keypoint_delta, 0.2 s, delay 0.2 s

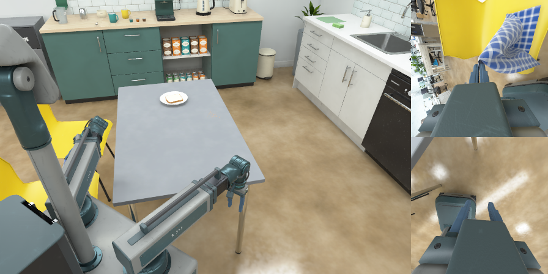R 132 986 825, 0 100 -1, 85 0 -53, 41. L -660 911 1060, -70 68 -20, 60 72 35, 2. Camera 1763, 0 59 80, 100 0 0

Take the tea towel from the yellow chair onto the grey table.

R500500500500500500500500500 L572474509453448513466451514
